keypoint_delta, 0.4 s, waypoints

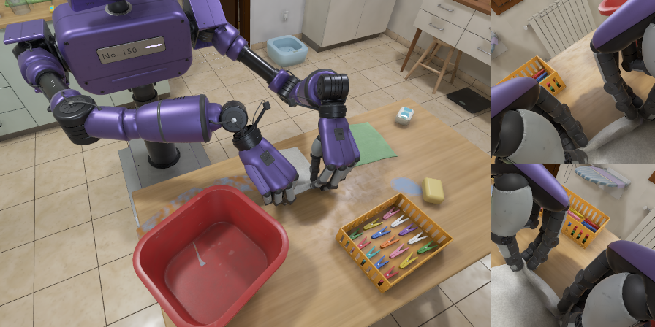R 118 852 613, 12 99 10, 66 0 -75, 0, tips 26 68 218, 42 91 220, 11 97 219, -18 70 116, -37 68 105. L 256 853 663, -15 99 -4, -28 0 96, 3, tips 26 -66 217, 42 -95 219, 11 -95 219, -17 -70 116, -37 -68 104. Camera 1681, 0 75 66, 100 0 0

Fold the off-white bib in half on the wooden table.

R499503503502500497496501504t500508499i500495500m500494500r500500500l500500500 L500503501499500498497501506t500493501i500507500m500506500r500500500l501500500
